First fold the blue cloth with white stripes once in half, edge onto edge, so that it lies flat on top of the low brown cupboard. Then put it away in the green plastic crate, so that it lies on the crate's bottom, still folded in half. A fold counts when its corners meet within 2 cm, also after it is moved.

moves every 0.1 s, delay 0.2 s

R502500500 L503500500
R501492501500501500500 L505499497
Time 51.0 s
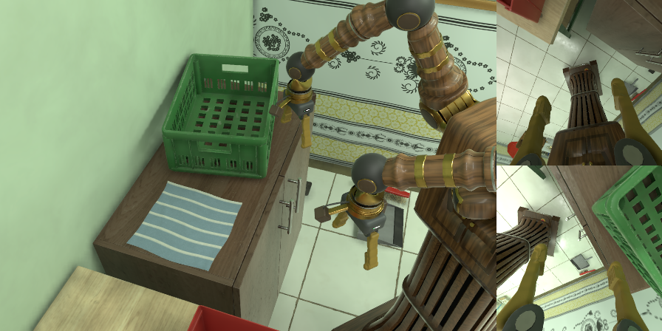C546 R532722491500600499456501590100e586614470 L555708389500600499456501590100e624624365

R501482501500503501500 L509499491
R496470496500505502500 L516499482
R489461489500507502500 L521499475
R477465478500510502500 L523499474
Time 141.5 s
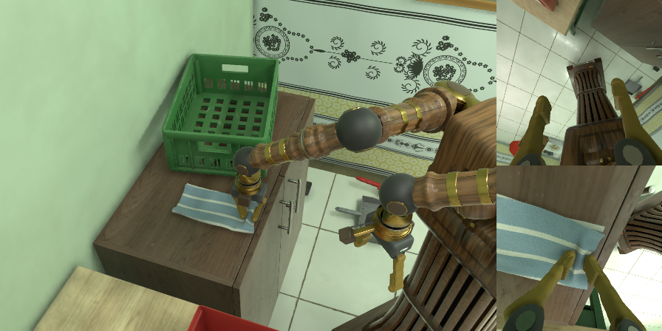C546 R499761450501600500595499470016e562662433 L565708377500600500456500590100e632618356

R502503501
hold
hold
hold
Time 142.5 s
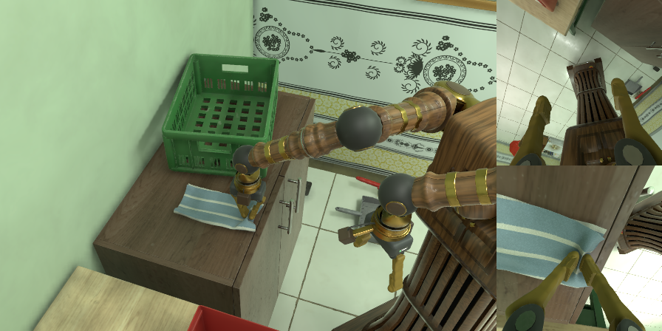C546 R499759451501600500595499470004e562661433 L564708377501600500456501590100e632618356

R484451506503511503500
R480445508504514504500
R479441508504514504500
R478439508504515504500
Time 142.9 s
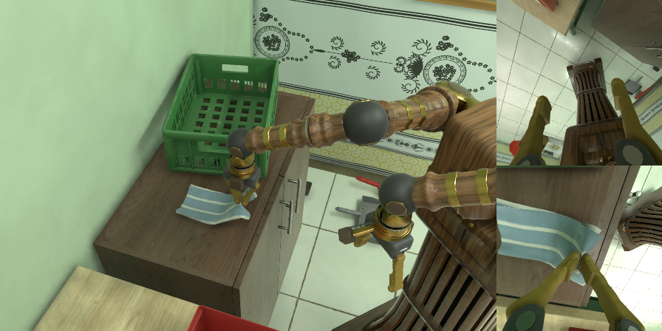C546 R493744452498600503592503461002e564657432 L564708377500600500456501590100e633619356

R478438509504515504500
R479438510505515505500
R480438510505515505500
R483438510505516506500
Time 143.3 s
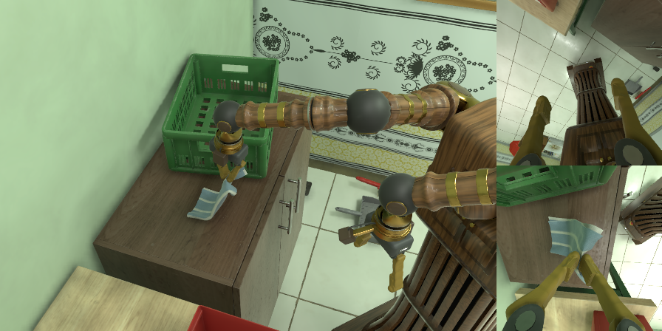C546 R484720455493599510581511443002e564651436 L564708377500600500456500590100e633619356

R487437511504515506500
R492436512503514509500
R496436513502512511500e489499521
R500435514502511513500
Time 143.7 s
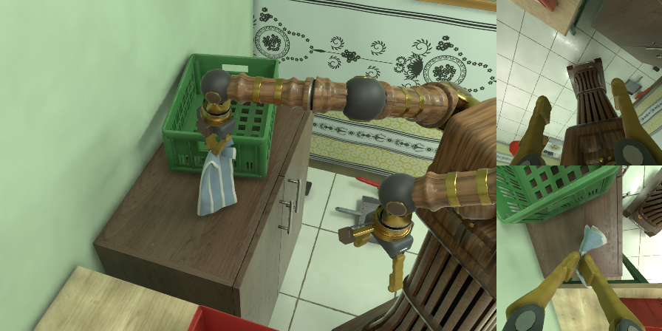C546 R478700458490598516570519431002e563648441 L564708377500600500456500590100e633619356

R503436516502510514500
R505439521502510514500
R507442529502511514500
R510452540503513512500
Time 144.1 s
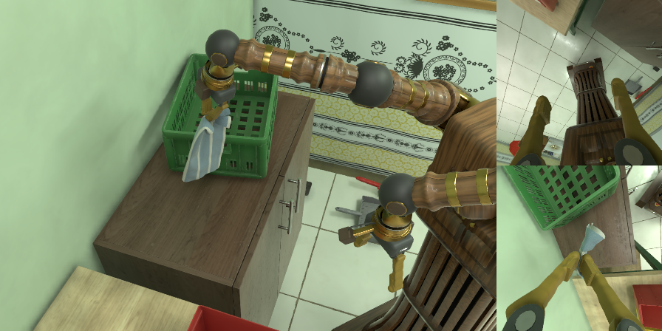C546 R476675464475594522554532422002e567639444 L564708377500600500456501590100e632619356

R511463551504515509500
R512477559504516505500
R513487564504517503500
R514495567504516502500e478511525
